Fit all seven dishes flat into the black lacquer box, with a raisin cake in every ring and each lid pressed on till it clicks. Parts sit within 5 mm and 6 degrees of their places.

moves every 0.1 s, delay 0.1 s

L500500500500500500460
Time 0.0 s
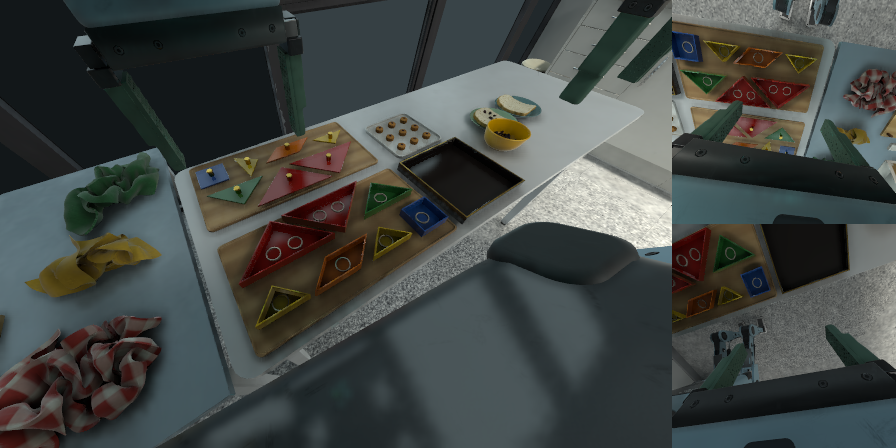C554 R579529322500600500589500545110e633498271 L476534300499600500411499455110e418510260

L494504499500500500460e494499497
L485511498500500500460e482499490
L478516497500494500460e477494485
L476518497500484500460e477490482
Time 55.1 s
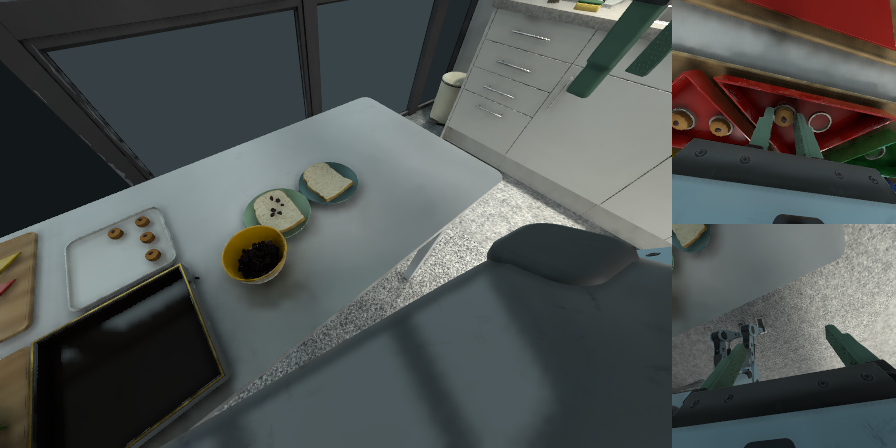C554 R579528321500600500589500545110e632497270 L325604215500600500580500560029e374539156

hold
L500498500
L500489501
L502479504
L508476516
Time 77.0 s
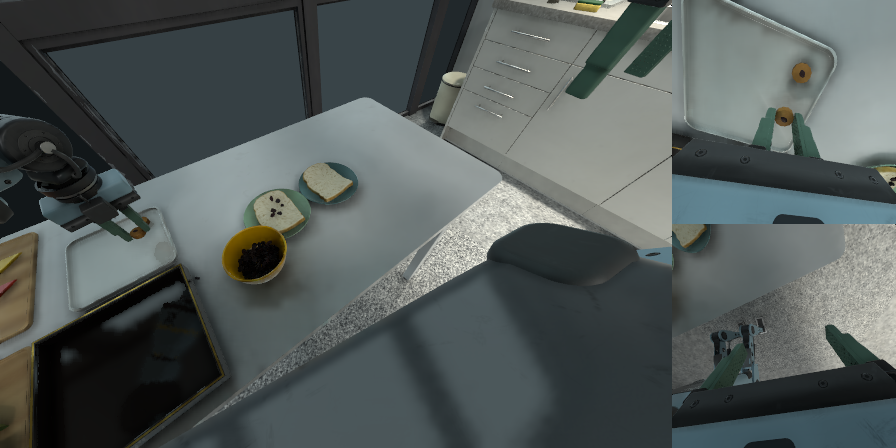C554 R579528321500600500589500545110e632498270 L392595313500600500570500571024e383532237

L484488457500497500500
L481497450500496500500
L481499449500495500500
L481500449500494499500
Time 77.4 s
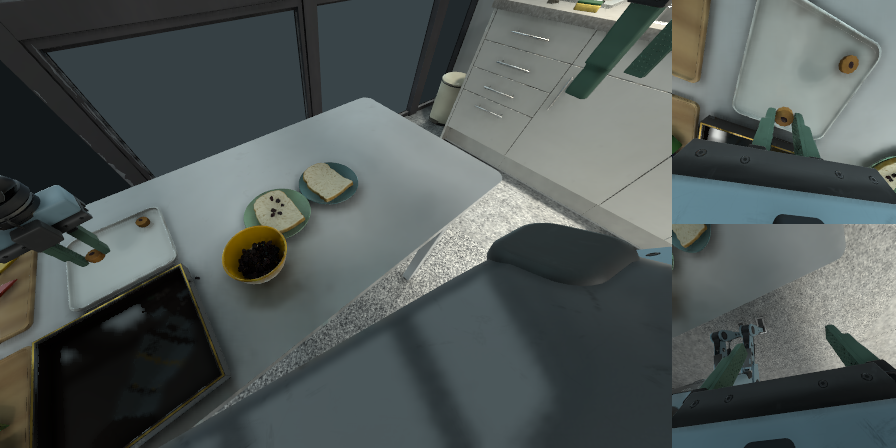C554 R579528321500600500589500545110e633498270 L385592294499600501566500575024e373531218

Re500500500 L481500448499494499500e486499448
L481500448499495500500e489498449
L482500450500495500500
L481500449500495500500
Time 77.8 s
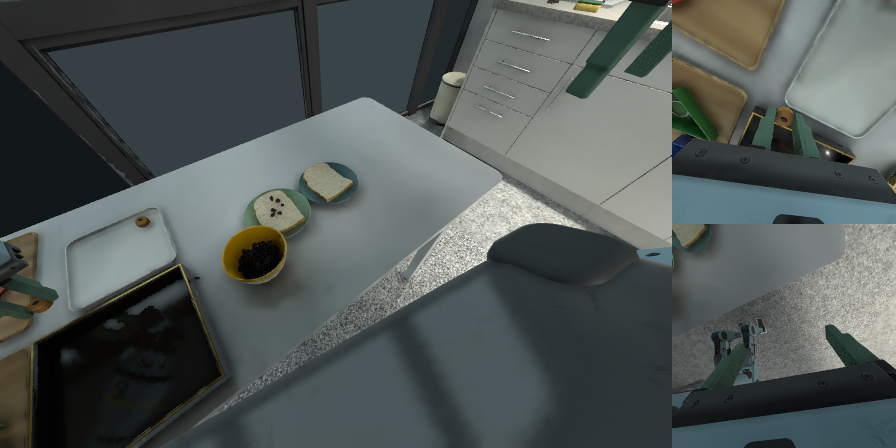C554 R579528321500600500589500545110e632497270 L377592271500600501559500580024e368531195

L481499449499495500500
L481499449499495500500
L481500449499495500500
L482502451499496500500
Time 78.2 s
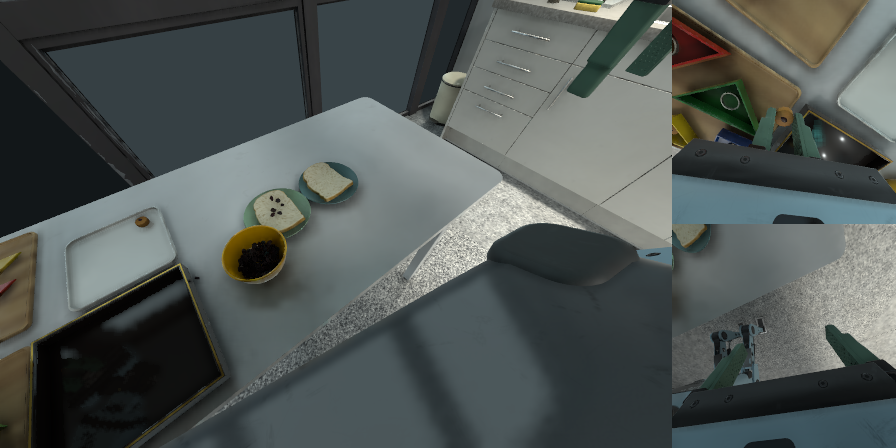C554 R579527321500600500589500545110e632497270 L367592246500600500552500585024e369535172

L483504455500497500500
L486508464500498500500
L492512478
L496511490
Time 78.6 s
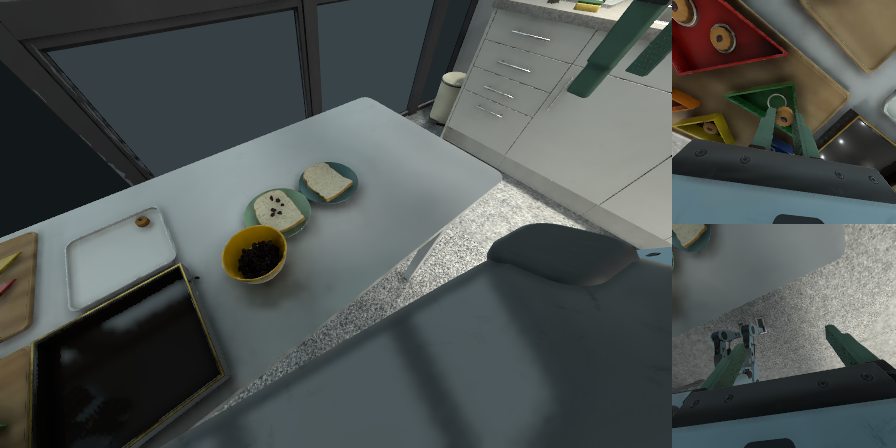C554 R579527321500600500589500545110e632497271 L363595233500600501550499586024e374538157

L499506497
hold
hold
hold
L499505500
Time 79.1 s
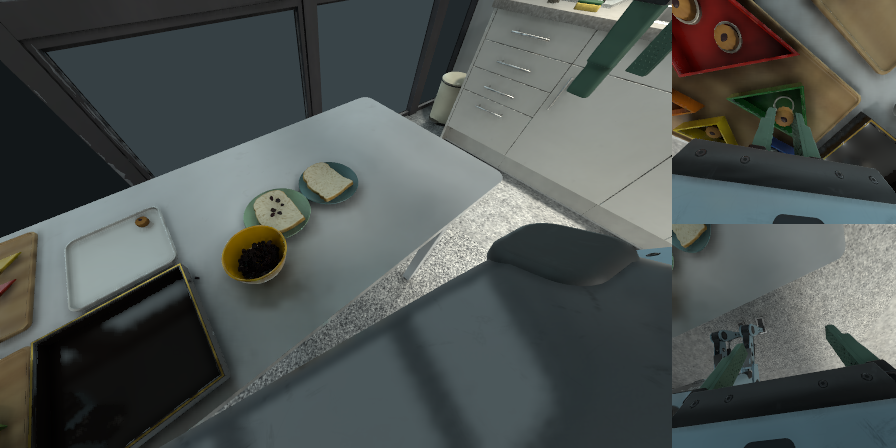C554 R579527321500600500589500545110e632497270 L362597232500600500551500586024e374538156

L498511500
L499513500
L500512500
L500511500
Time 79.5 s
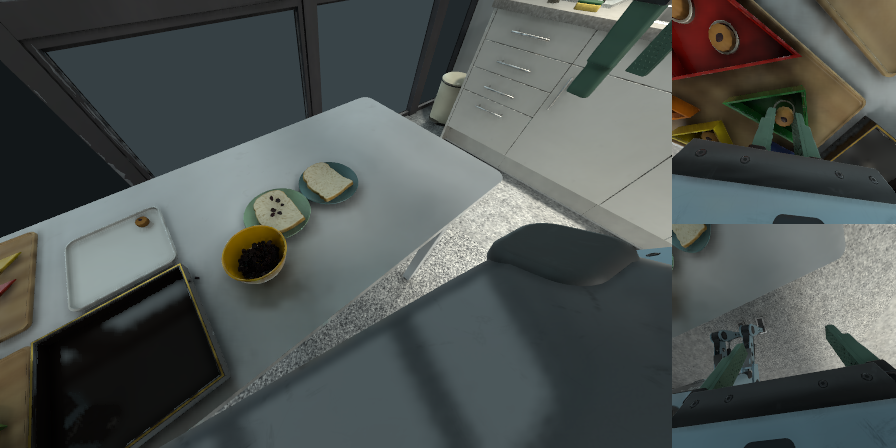C554 R579527321500600500589500545110e632497270 L362601233500600500551500586024e374539157

L500508500
L500504500
hold
hold
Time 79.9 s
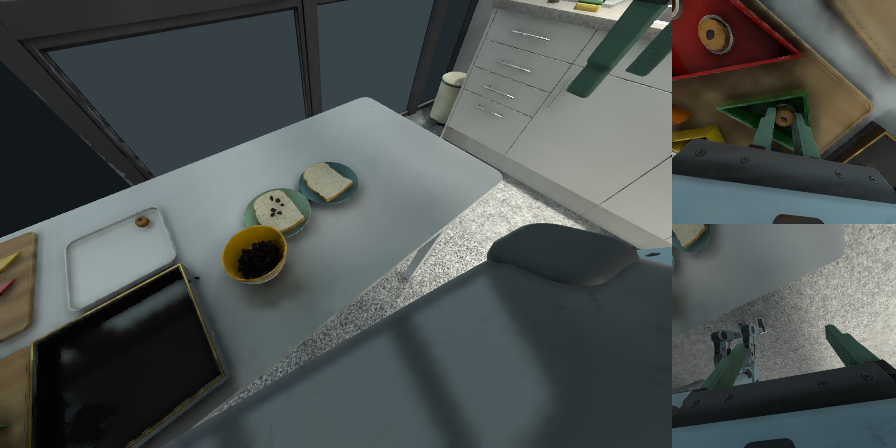C554 R579527321500600500589500545110e632497270 L362604232500600500551500586024e374539157

L500500500500500500505
hold
hold
hold
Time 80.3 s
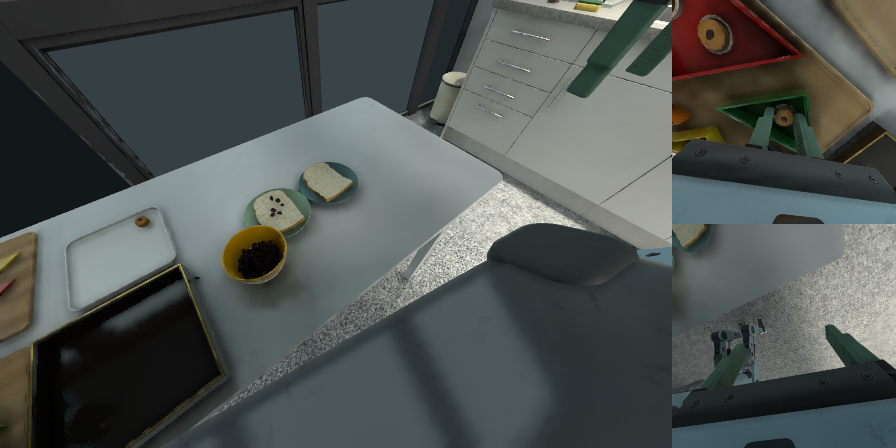C554 R579527321500600500589500545110e632497270 L362604232500600500551500586029e374539157

L500498500
L500489501
L501480504
L504477515
L507479529500499500500
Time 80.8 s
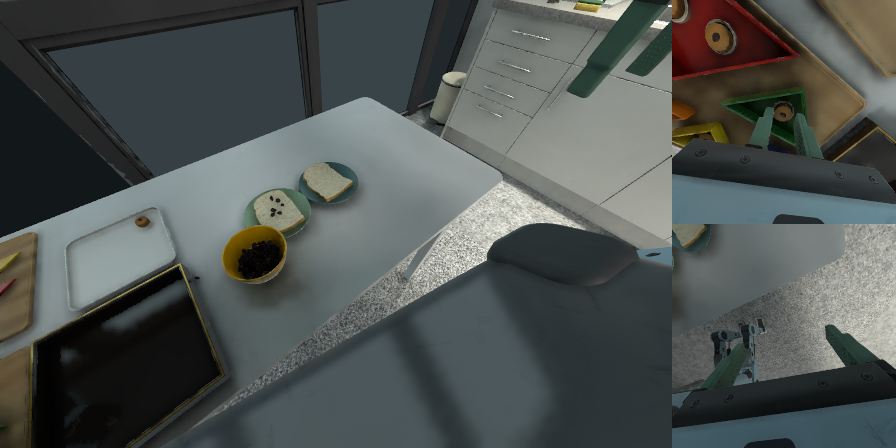C554 R579527321500600500589500545110e632497270 L362598234500600500550500586029e373538159

L510488542e486489540
L511496548500498500500e487487547
L512500550500498500500
L512501549500498500500
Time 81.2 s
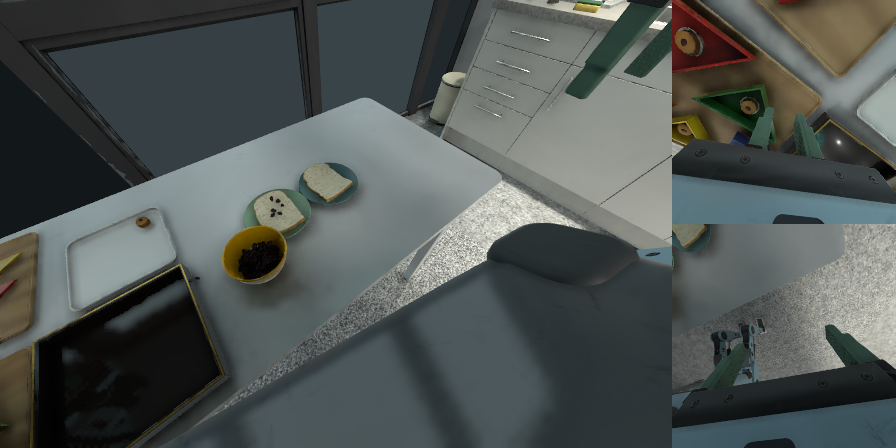C554 R579528321500600500589500545110e632498271 L367594252500600500548500588029e368534178

L513500550500498500500
L513500549500497500500
L512501550e504494549
L512501550501498500500e508493551
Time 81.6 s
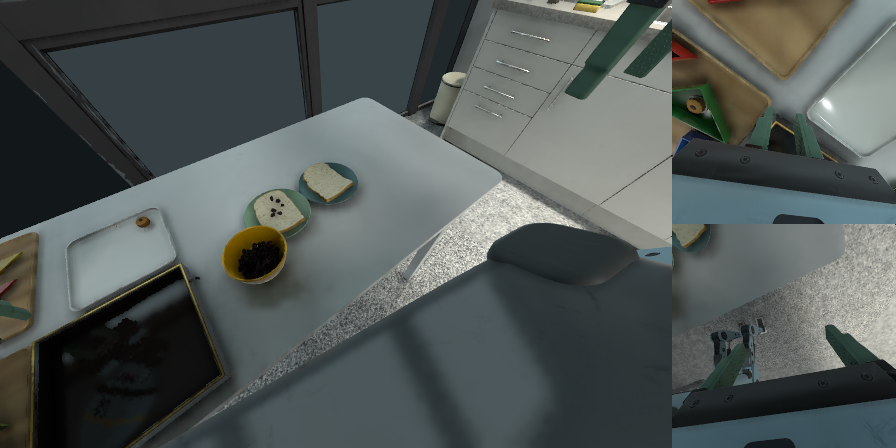C554 R579528321500600500589500545110e632497270 L373594277500600499545501589029e369531200

L512500550501498500500e511496550
L512500549500497500500
L512501549
L512500550501498500500
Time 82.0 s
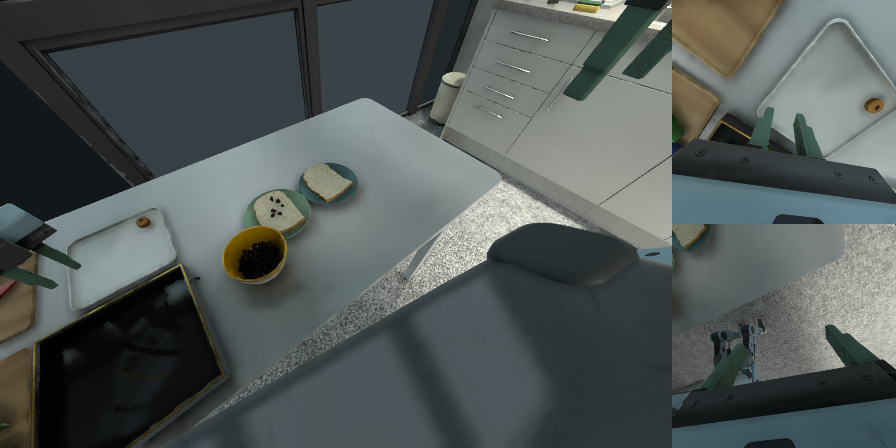C554 R579528321500600500589500545110e632498271 L378594299500600499542501591029e375531222

L513501550501498500500
L512501549500498500500
L511503546
L509504541501499501500
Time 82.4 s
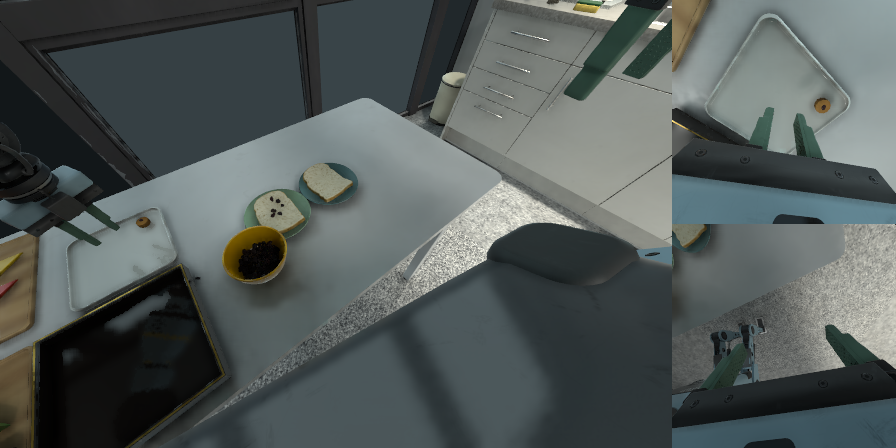C554 R579528321500600500589500545110e632498271 L382595317501600499539500592029e388534243

L506508529
L503509516
L501507507
hold
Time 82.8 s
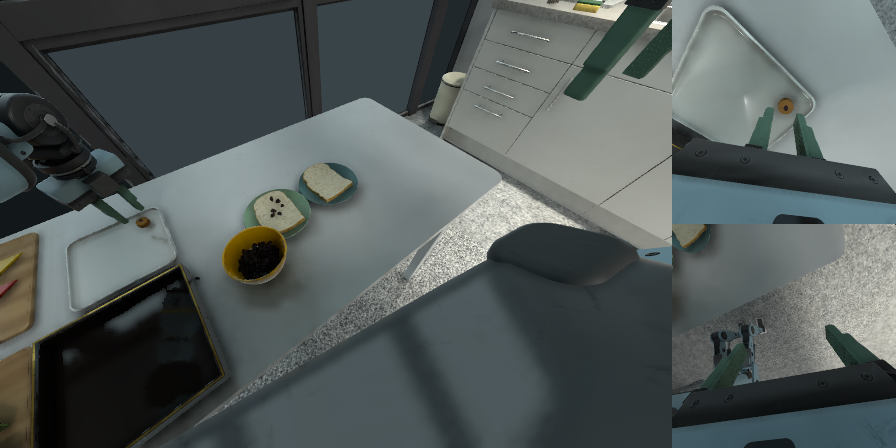C554 R579528321500600500589500545110e633498271 L385598328500600500539500592029e397537252

L499500500500500500500
hold
hold
L500508499500500500511
L499515499
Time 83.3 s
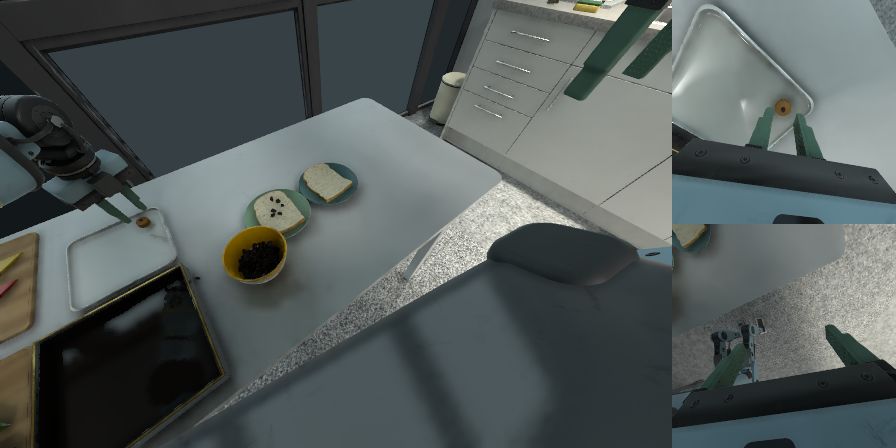C554 R579528321500600500589500545110e632498271 L385598328500600500539500592029e397537252

L499518499
L500515500
L500509500
hold
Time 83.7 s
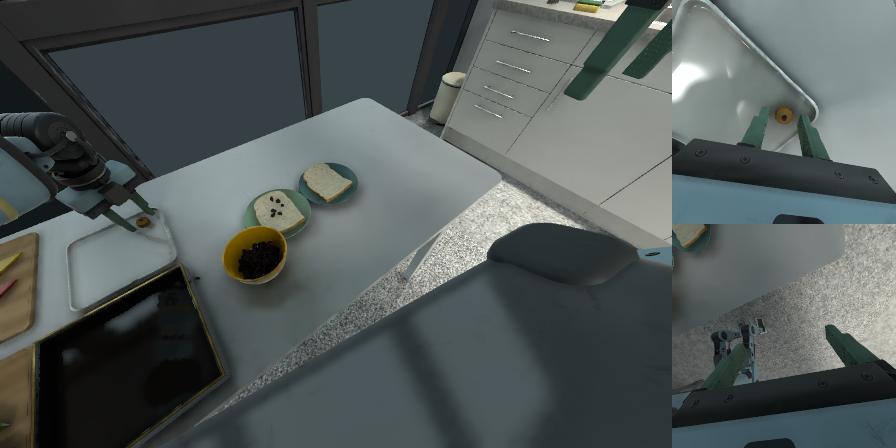C554 R579528321500600500589500545110e633498271 L385605328500600500539500592040e397541253

hold
hold
L500500500500500500483
hold
hold
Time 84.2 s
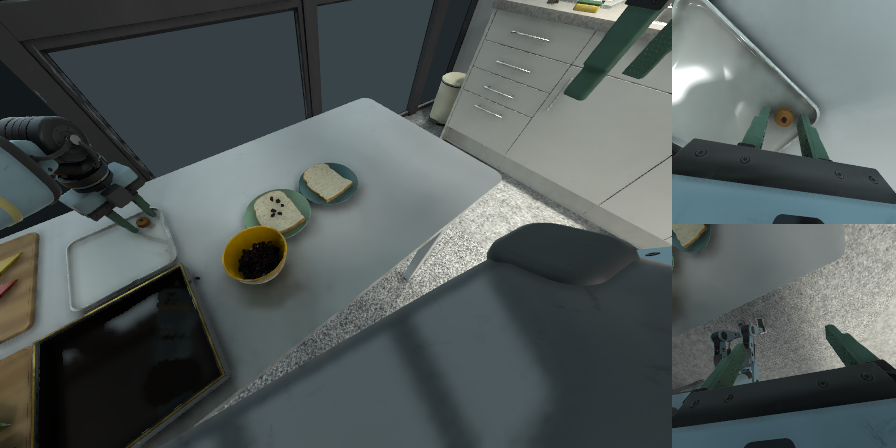C554 R579528321500600500589500545110e633498271 L385605328500600500539500592025e397541253

hold
L500494500500500500497
L500483500
L500474494
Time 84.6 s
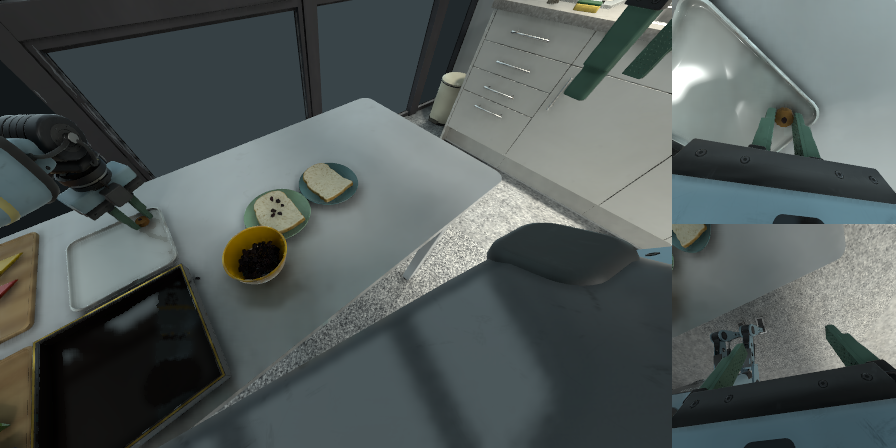C554 R579528321500600500589500545110e633498271 L385602328500600500539500592024e397539252

L500471482
L499476469
L500487458
L501496451e466489451
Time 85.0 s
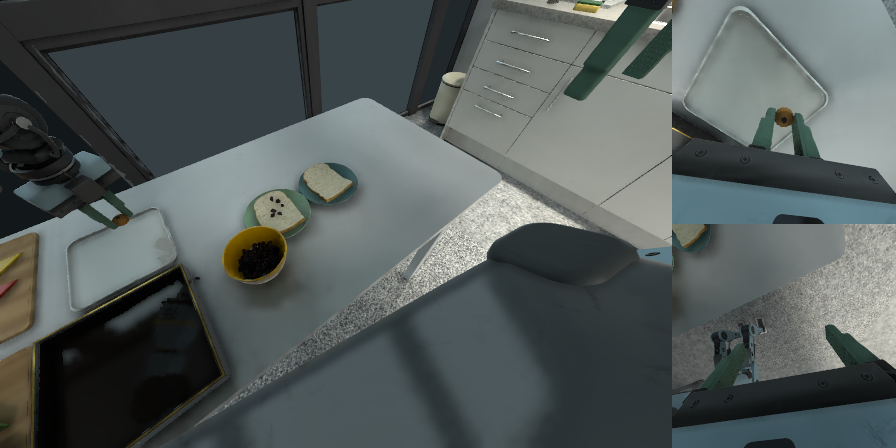C554 R579528321500600500589500545110e633498271 L385593316500600500539500592024e385532239

L502499447e470491451
L502499446
L501499446
L501500446
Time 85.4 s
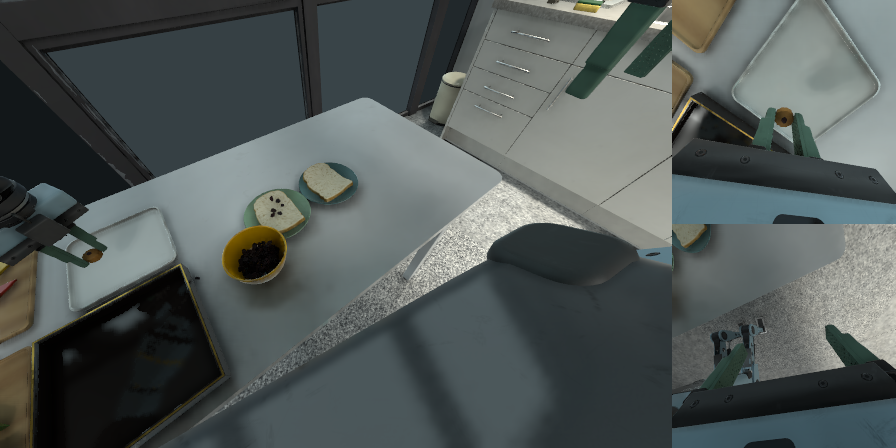C554 R579528321500600500589500545110e632498271 L386592290500600500539500592024e373529218

L501500447
L501500447
L501500447500500500500e492502449
L501500446e495504447
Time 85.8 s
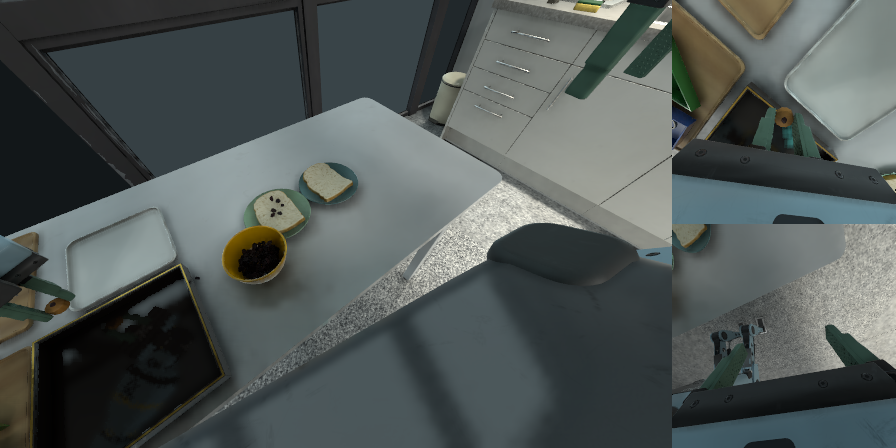C554 R579528321500600500589500545110e633498271 L386592270500600500539500592024e368531196

L501500446e499507447
L500500447e502510447
L500500447e506511446
L501500446e512512445
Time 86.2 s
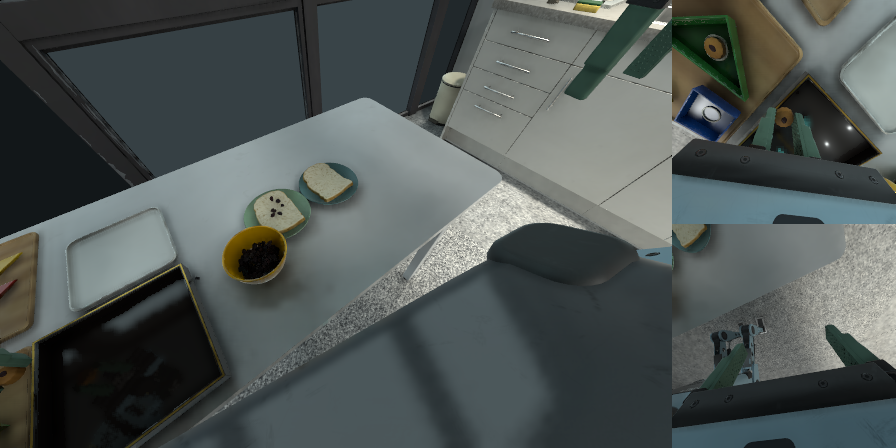C554 R579528321500600500589500545110e632498270 L386592247500600501539500592024e369534172

L501500447
L501501449
L501504452499500500500
L500507462e523515461
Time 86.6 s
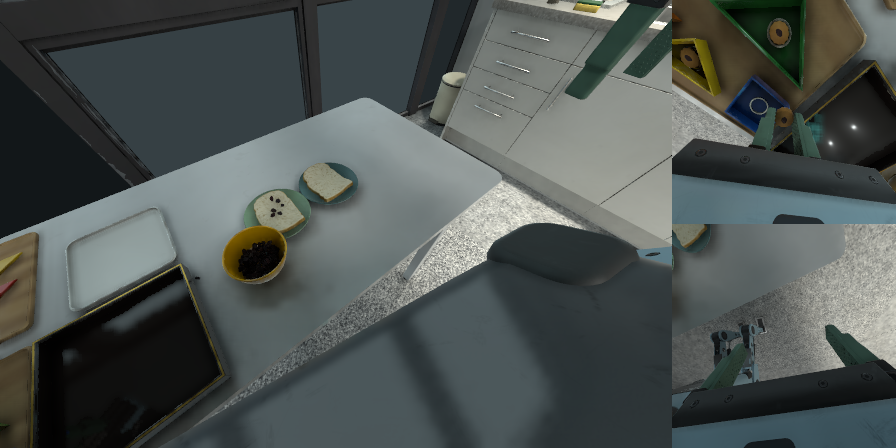C554 R579528321500600500589500545110e632498271 L387593223500600500539500592024e378540148

L500512477
L500512489
hold
hold
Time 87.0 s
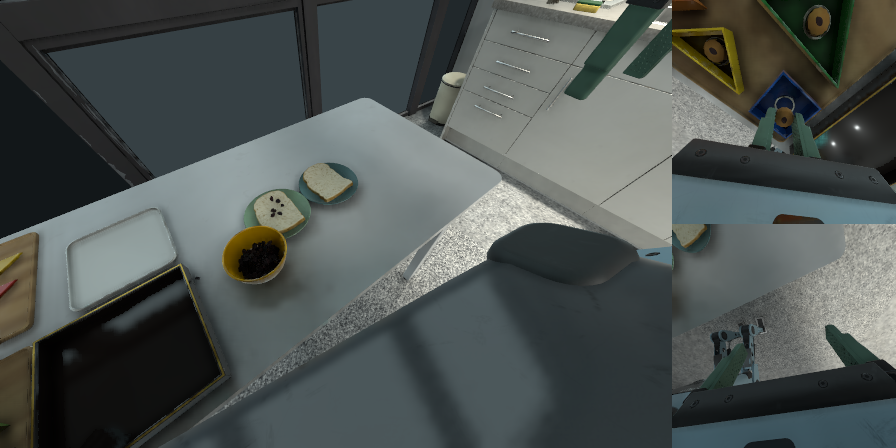C554 R579528321500600500589500545110e633498271 L387597218500600500539500592024e383544141

hold
L499506501
L498512502
L499513502
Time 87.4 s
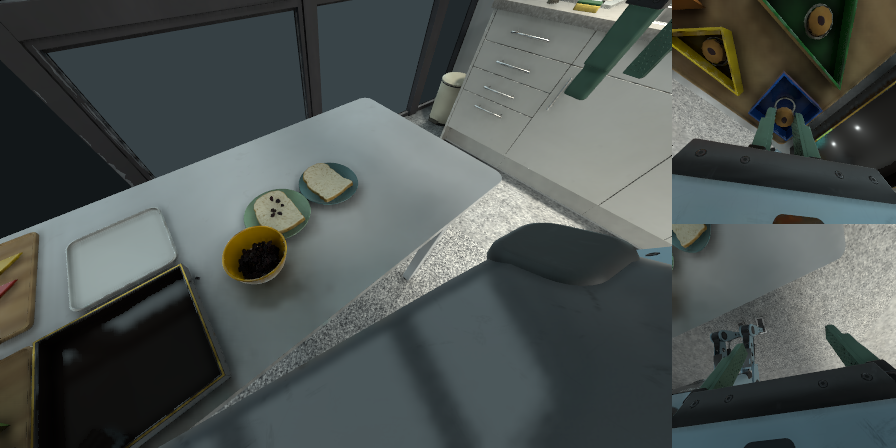C554 R579528321500600500589500545110e632498271 L387600219500600500539500592024e382543142

L500512501
L500511500
L500509500
hold
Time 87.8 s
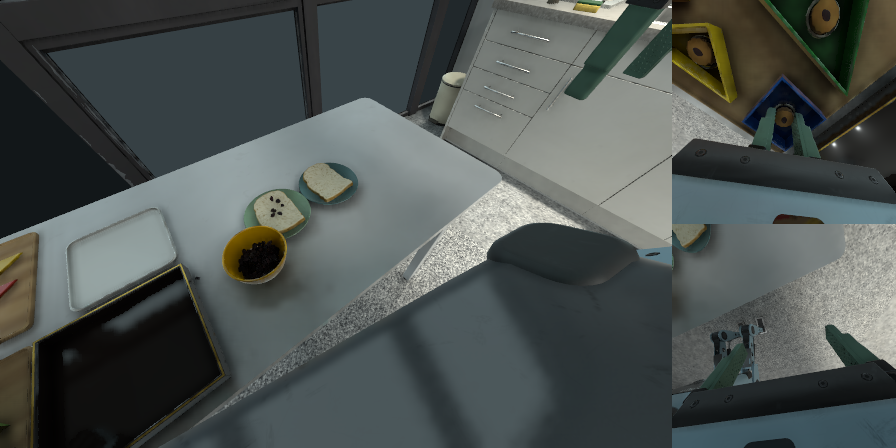C554 R579528321500600500589500545110e632498271 L387605219500600500539500592024e382543142

L500501500
hold
hold
L500500500500500500505
hold
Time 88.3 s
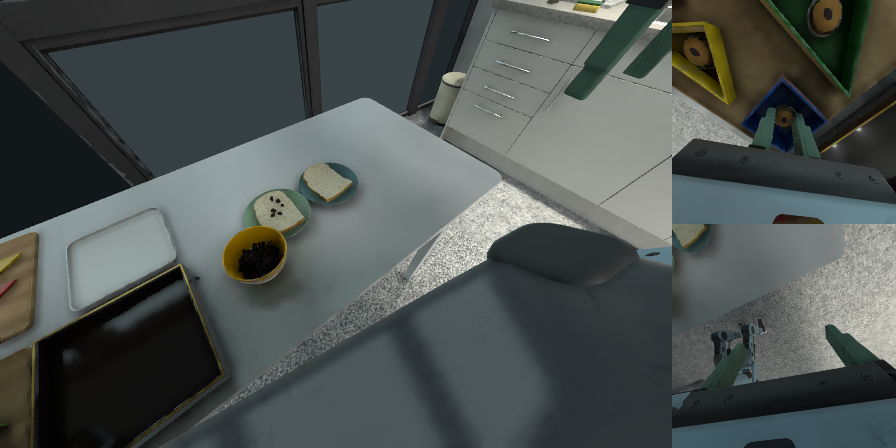C554 R579528321500600500589500545110e632498271 L386605219500600500539500592029e382543142

hold
hold
L500494500
L500482500
L499468500
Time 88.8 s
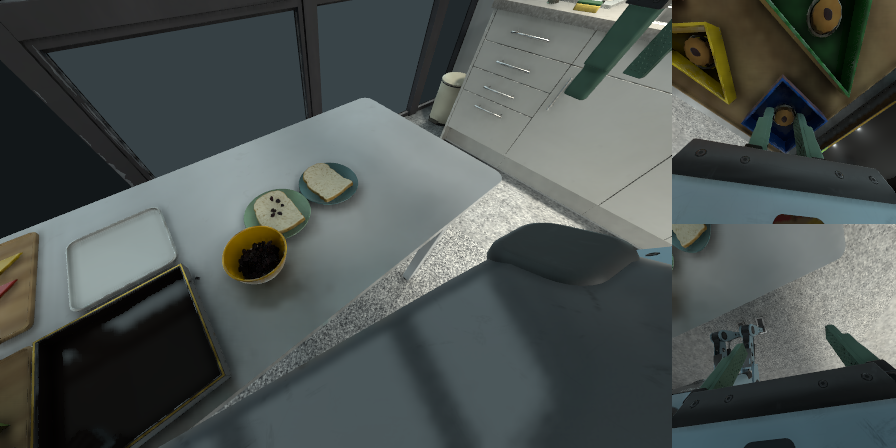C554 R579528321500600500589500545110e633498271 L387603219500600500539500592029e382543142

L499458501500499500500
L494459508500498500500
L486470520500497500500
L478482532499497500500
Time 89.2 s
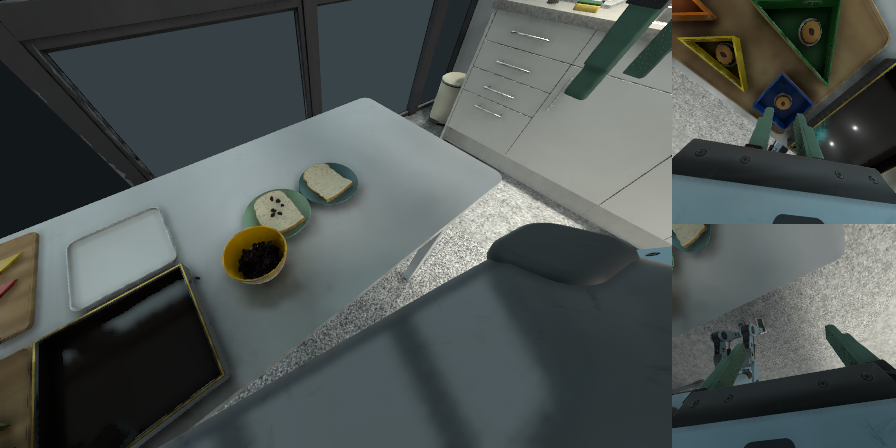C554 R579528321500600500589500545110e632498271 L385586222500600501537499593029e379541147

L473493541499496500500
L470499545500496500500
L468500546500496500500
Re500501500 L468500547500496500500e487487545
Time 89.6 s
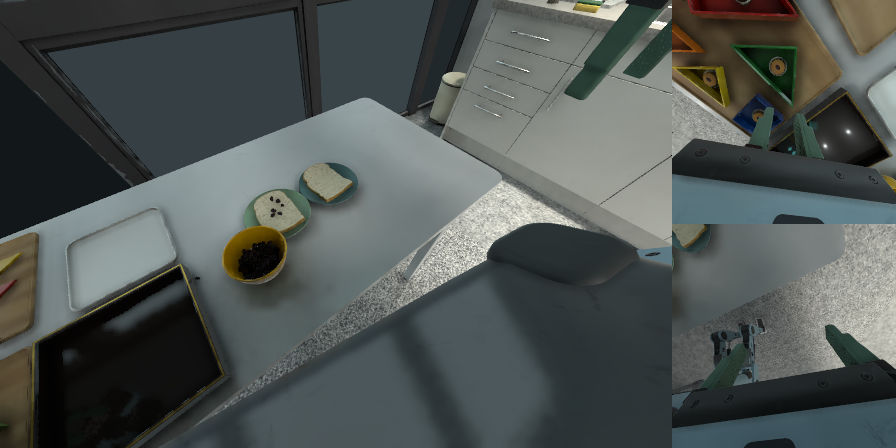C554 R579528321500600500589500545110e632498271 L371583242501600499531500595029e371535165

L468501547501496501500
L469500545501496501500
L471502542
L475501536
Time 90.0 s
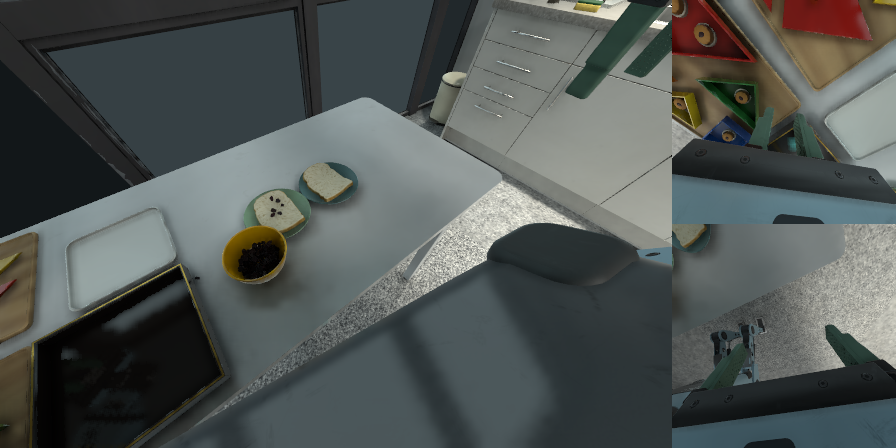C554 R579528321500600500589500545110e632498271 L358583261501600499526500597029e368531185

L481501526501499501500
L489501515
L495501506
hold
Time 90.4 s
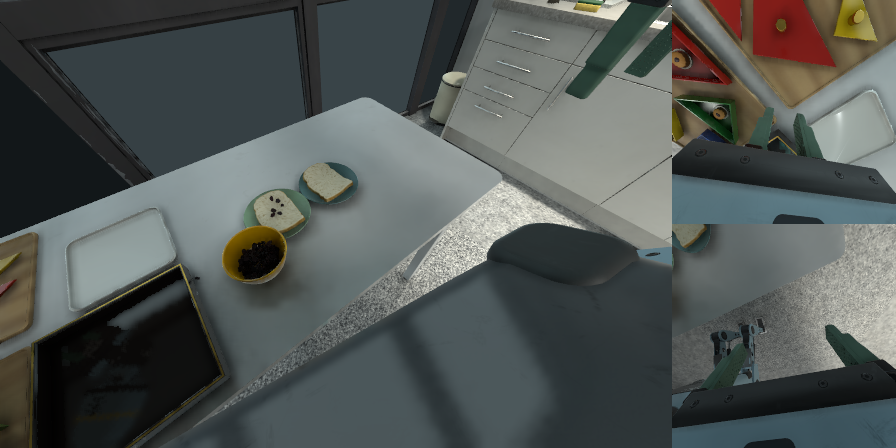C554 R579528321500600500589500545110e632498270 L353583268500600500525500597029e368530193

L500500500
hold
B500501500
B500505500
B500510500
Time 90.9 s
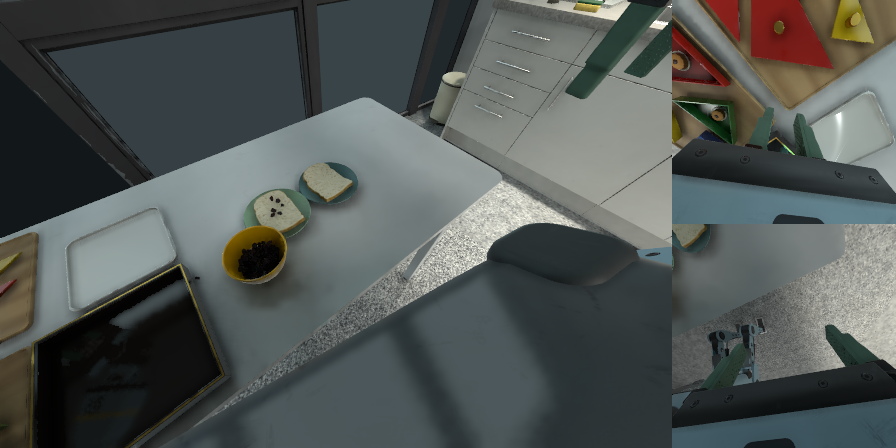C554 R579528321499600500589500545110e632498270 L352583269500600500525500597029e368530193

B501515500
B501519500
B501523500
B501527500
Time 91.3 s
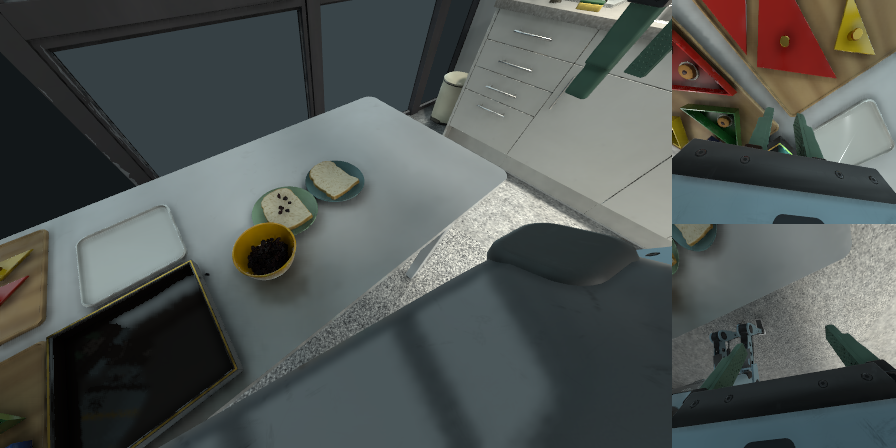C554 R579528321500600500589500545110e632498270 L352583269500600500525500597029e368530193

B501531500
B501534500
B501535500
B502536499
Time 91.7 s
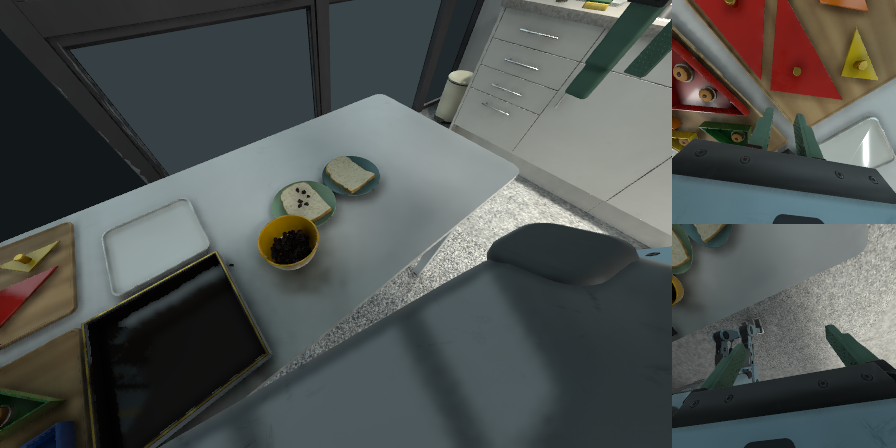C554 R579528321500600500589500545110e631498270 L352583269500600500525500597029e366530192

B502537499
B501537500
B501536500
B501534500
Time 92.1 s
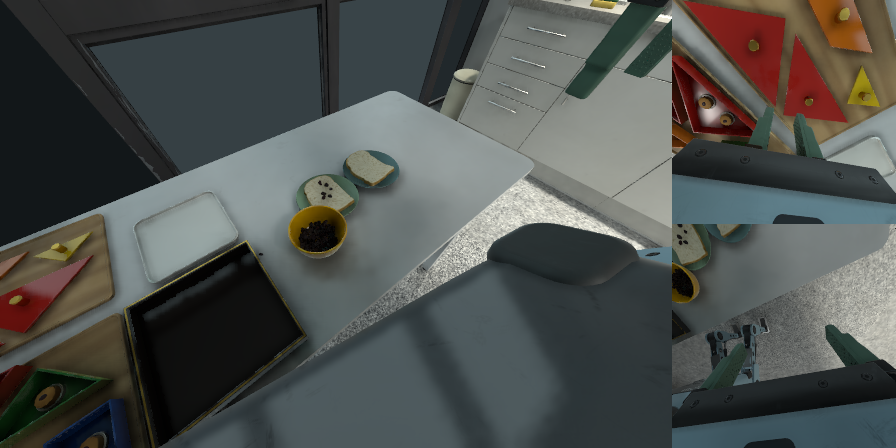C554 R579528321500600500589500545110e633498271 L352583269500600500525500597029e368530193

B501532500
B501529500
B501526500
B501522500
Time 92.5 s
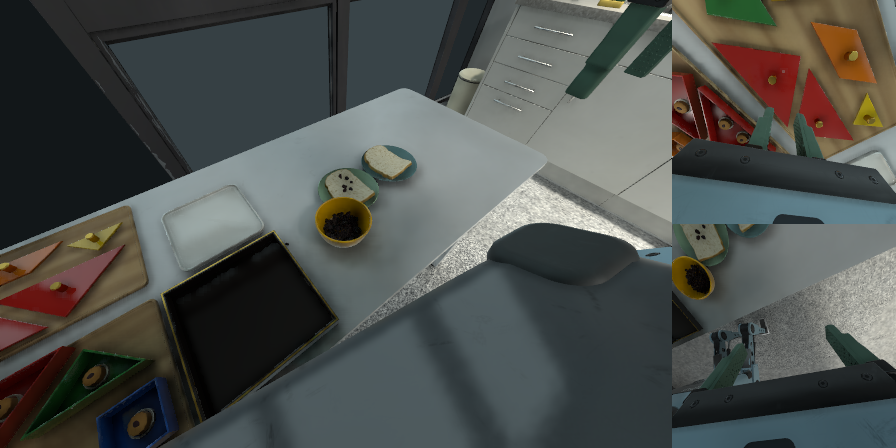C554 R579528321500600500589500545110e631498270 L352583269500600500525500597029e367530193

B501517500
B501512500
B500508500
hold
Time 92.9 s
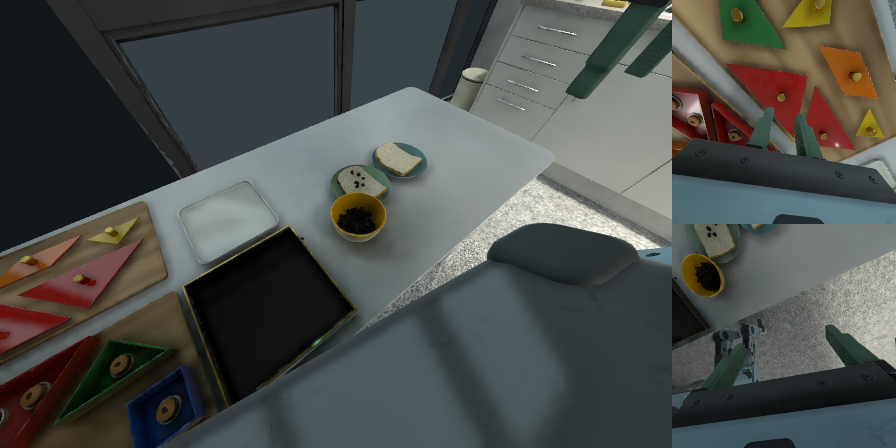C554 R579528321500600500589500545110e633498270 L352583269500600500525500597029e368530193

hold
hold
hold
hold
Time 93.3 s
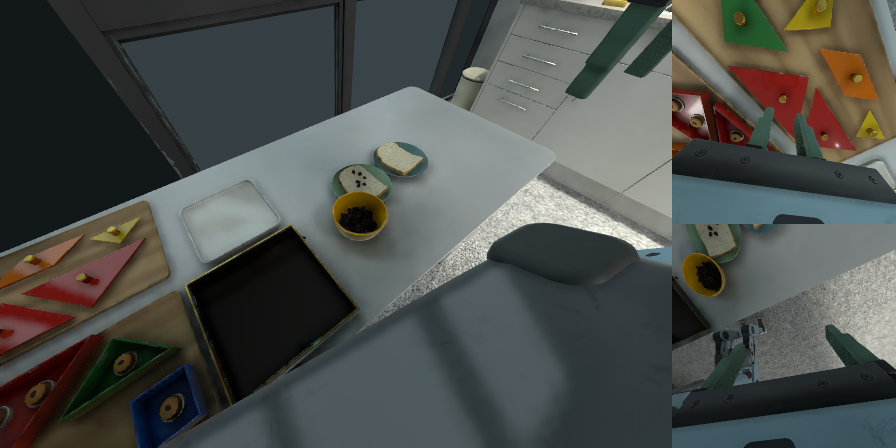C554 R579528321500600500589500545110e632498270 L352583269500600500525500597029e368530193

L500501500
L500508500
L500516500
L500522499
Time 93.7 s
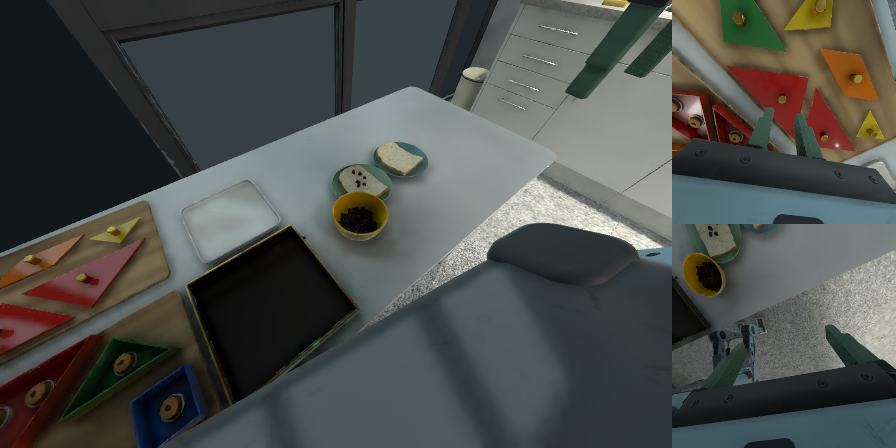C554 R579528321500600500589500545110e632498271 L352585269500600500525500597029e368531193

L500525499
L500522500
L500515500
L500507500
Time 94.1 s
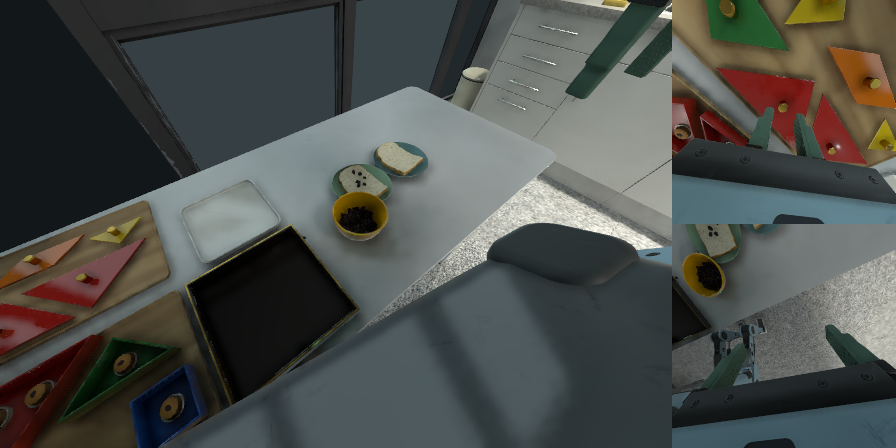C554 R579528321500600500589500545110e632498271 L352595269500600500525500597029e368534193

hold
L500500500
hold
L500501500500500500505
L500508499
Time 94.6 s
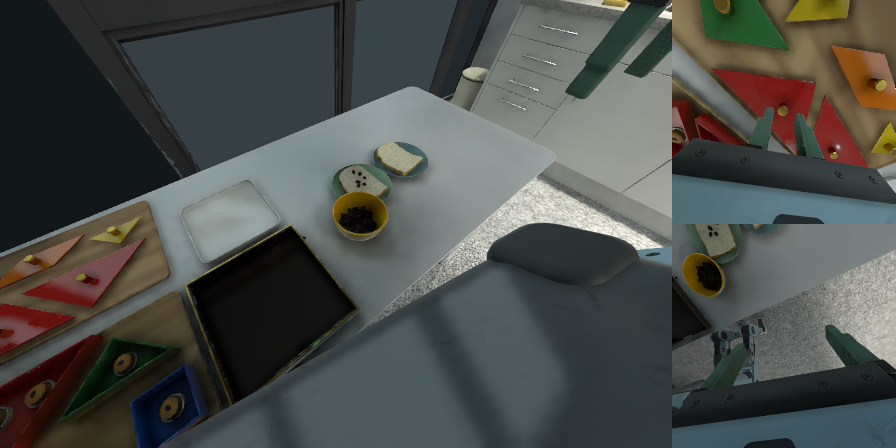C554 R579528321500600500589500545110e632498271 L352596268500600500525500597034e368534193

L500515498
L500518498
L501516499
L501509500
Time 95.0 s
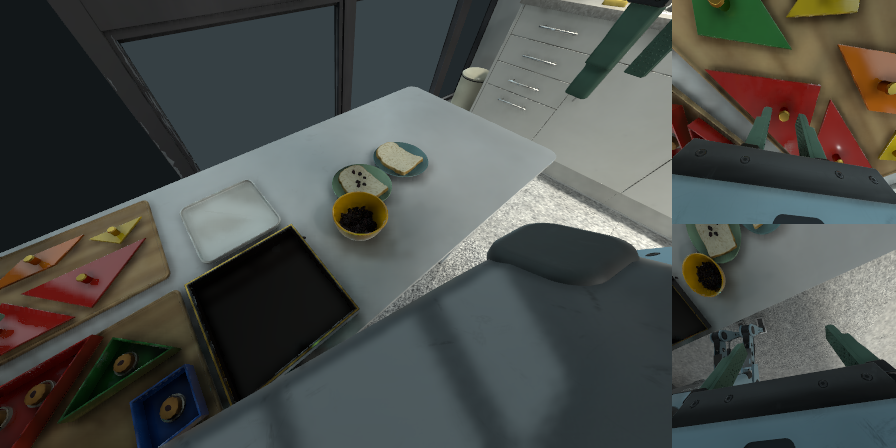C554 R579528321500600500589500545110e632498271 L352603268500600500525500597034e368537193

L500503500
hold
hold
L500500500500500500466
hold
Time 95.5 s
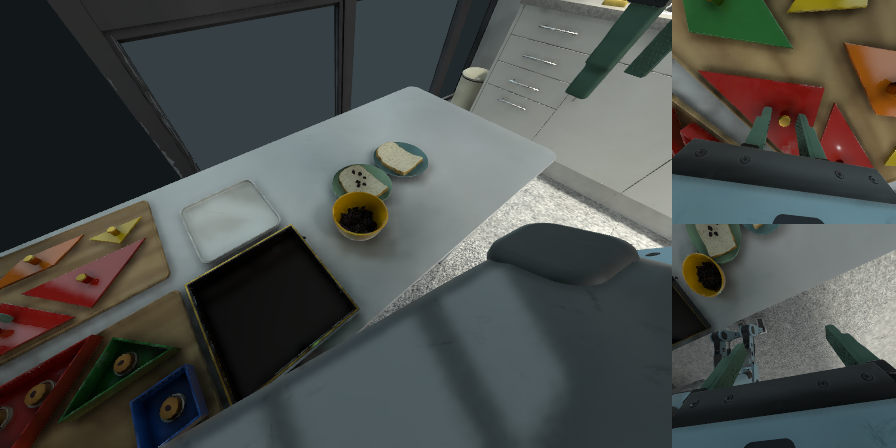C554 R579528321500600500589500545110e632498271 L352603268500600500525500597033e368537193

hold
hold
L500498500
L500490500
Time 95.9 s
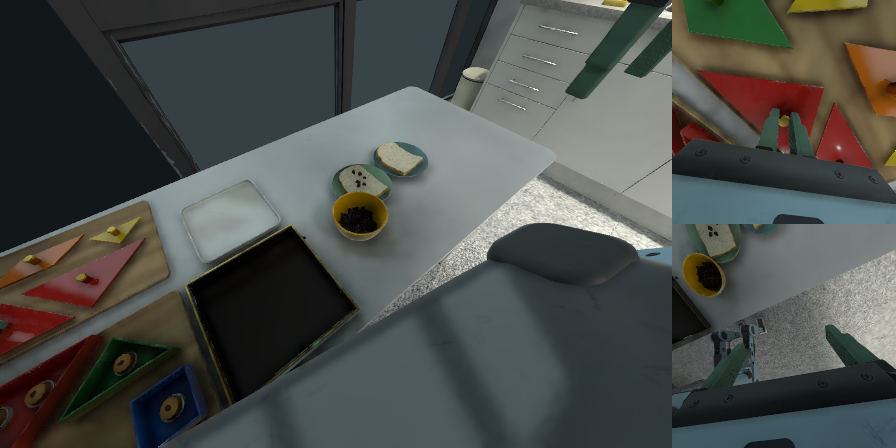C554 R579528321500600500589500545110e632498271 L352603268500600500525500597015e368537193

L500480499
L502476494
L504477485
L507483473500499500500
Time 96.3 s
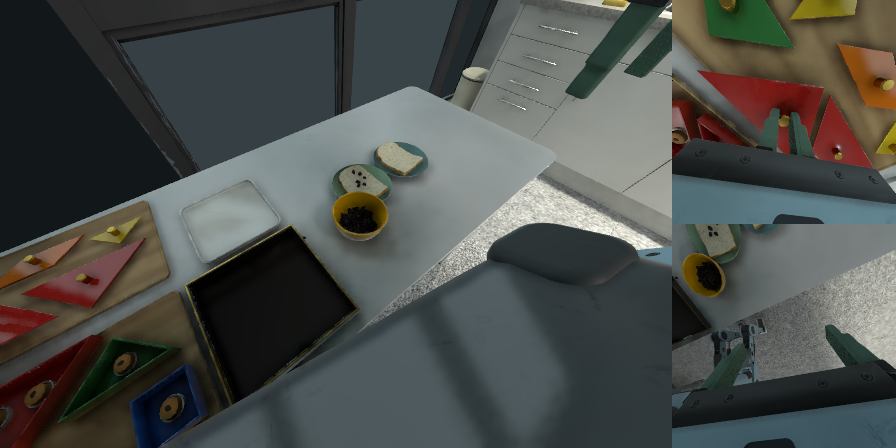C554 R579528321500600500589500545110e632498270 L353594265500600500525500597015e368535189

L510490462
L512496455
L513498452500499499500
L513499451
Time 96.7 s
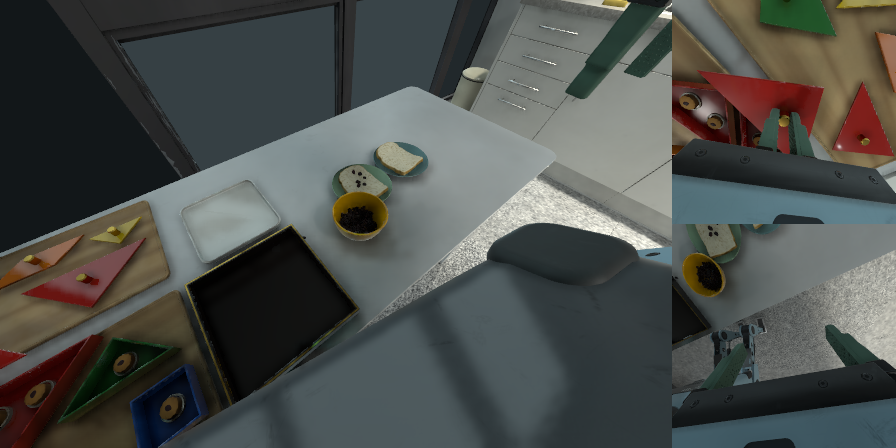C554 R579528321500600500589500545110e632498271 L359591244500600501524499597015e370536170

L512500452499499500500
L512501455499499500500
L511501460
Re500500500 L508502471e514508473
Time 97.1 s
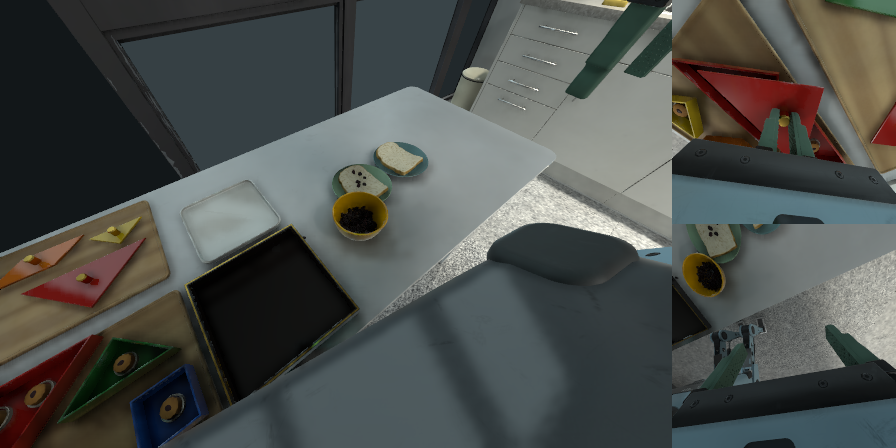C554 R579528321500600500589500545110e632498271 L364592227500600501523499597015e377538151

L505503481
L502502491
hold
hold
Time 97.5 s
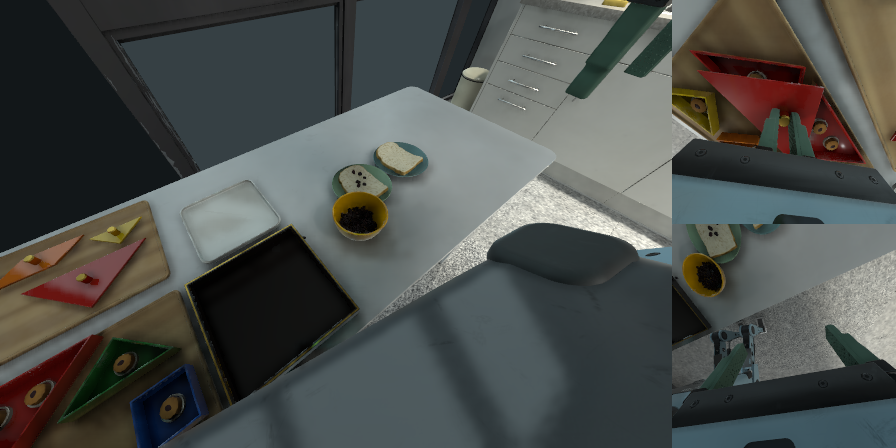C554 R579528321500600500589500545110e632498271 L365593222500600500523500597015e379540146

hold
L493502493
L486505487500499500500
L486508487
L490510492
